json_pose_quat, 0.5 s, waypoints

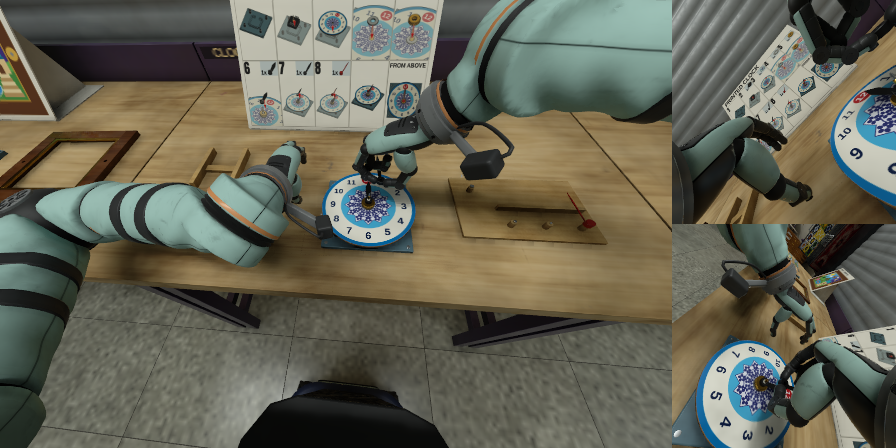R 513 -24 78, 0 0 -100, 35 94 0, 2, tips 14 28 90, 16 49 91, 6 37 54. L 547 113 47, 45 2 -89, -89 -3 -45, 60, tips 13 -3 104, 18 -75 105, 4 -75 105. Base. Camera 269 9 335, 54 8 -84, 10 -99 -4
{"right": {"position": [0.513, -0.024, 0.078], "rotation": [0.002, -0.179, -0.984, 0.002], "gripper": 0.002, "thumb": [0.014, 0.028, 0.090], "index": [0.016, 0.049, 0.091], "middle": [0.006, 0.037, 0.054]}, "left": {"position": [0.547, 0.113, 0.047], "rotation": [0.168, -0.700, 0.674, -0.163], "gripper": 0.060, "thumb": [0.013, -0.003, 0.104], "index": [0.018, -0.075, 0.105], "middle": [0.004, -0.075, 0.105]}, "base": [0.000, 0.000, 0.000]}

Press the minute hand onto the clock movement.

{"right": {"position": [0.512, -0.010, 0.064], "rotation": [0.001, -0.180, -0.984, -0.001], "gripper": 0.000, "thumb": [0.015, 0.030, 0.089], "index": [0.016, 0.046, 0.090]}, "left": {"position": [0.546, 0.113, 0.046], "rotation": [0.167, -0.700, 0.675, -0.162], "index": [0.017, -0.076, 0.105], "middle": [0.004, -0.074, 0.105]}}
